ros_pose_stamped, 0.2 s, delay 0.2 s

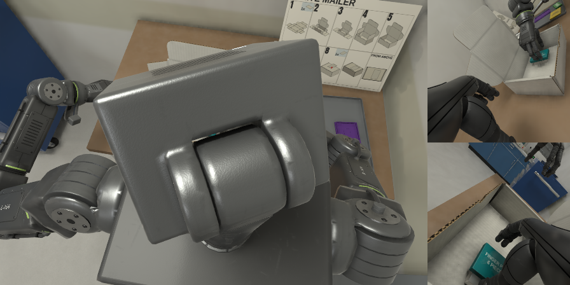R 422 82 847, 0 1 -100, 5 100 1, 60, tips 12 3 104, 20 76 105, 5 76 105, -9 34 53, -18 33 48. L 396 367 952, 12 -12 -98, -70 69 -17, 81, tips 13 7 104, 17 -86 105, 4 -87 105, -11 -86 103, -23 -86 87. Base. Camera 3 9 1652, 41 6 -91, 16 -99 1
right_pose: {position: {x: 0.4223, y: 0.0824, z: 0.8471}, orientation: {x: 0.027, y: 1.000, z: 0.003, w: 0.000}}
right_gripper: {position: 0.0604}
right_thumb: {thumb_x: 0.0123, thumb_y: 0.0027, thumb_z: 0.1044}
right_index: {index_x: 0.0197, index_y: 0.0758, index_z: 0.1055}
right_middle: {middle_x: 0.0052, middle_y: 0.0757, middle_z: 0.1054}
right_ring: {ring_x: -0.0087, ring_y: 0.0341, ring_z: 0.0526}
right_little: {little_x: -0.0184, little_y: 0.0331, little_z: 0.0485}
left_pose: {position: {x: 0.3959, y: 0.3672, z: 0.9518}, orientation: {x: -0.383, y: 0.920, z: -0.081, w: 0.034}}
left_gripper: {position: 0.0806}
left_thumb: {thumb_x: 0.0126, thumb_y: 0.0073, thumb_z: 0.1043}
left_index: {index_x: 0.0172, index_y: -0.0858, index_z: 0.1053}
left_middle: {middle_x: 0.0036, middle_y: -0.0865, middle_z: 0.1050}
left_ring: {ring_x: -0.0109, ring_y: -0.0863, ring_z: 0.1025}
left_little: {little_x: -0.0233, little_y: -0.0860, little_z: 0.0868}
base: {forward: 0.0000, left: 0.0000, turn_left: 0.000}

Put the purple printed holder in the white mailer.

right_pose: {position: {x: 0.4155, y: 0.0352, z: 0.9145}, orientation: {x: 0.023, y: 1.000, z: 0.003, w: 0.001}}
right_thumb: {thumb_x: 0.0124, thumb_y: 0.0028, thumb_z: 0.1044}
right_index: {index_x: 0.0196, index_y: 0.0757, index_z: 0.1054}
right_middle: {middle_x: 0.0051, middle_y: 0.0764, middle_z: 0.1054}
right_ring: {ring_x: -0.0087, ring_y: 0.0341, ring_z: 0.0551}
right_little: {little_x: -0.0174, little_y: 0.0331, little_z: 0.0495}
left_pose: {position: {x: 0.3958, y: 0.3671, z: 0.9519}, orientation: {x: -0.383, y: 0.920, z: -0.080, w: 0.035}}
left_gripper: {position: 0.0800}
left_thumb: {thumb_x: 0.0122, thumb_y: 0.0070, thumb_z: 0.1042}
left_index: {index_x: 0.0172, index_y: -0.0857, index_z: 0.1054}
left_middle: {middle_x: 0.0035, middle_y: -0.0867, middle_z: 0.1050}
left_ring: {ring_x: -0.0109, ring_y: -0.0860, ring_z: 0.1025}
left_little: {little_x: -0.0232, little_y: -0.0860, little_z: 0.0868}
base: {forward: 0.0000, left: -0.0001, turn_left: 0.000}
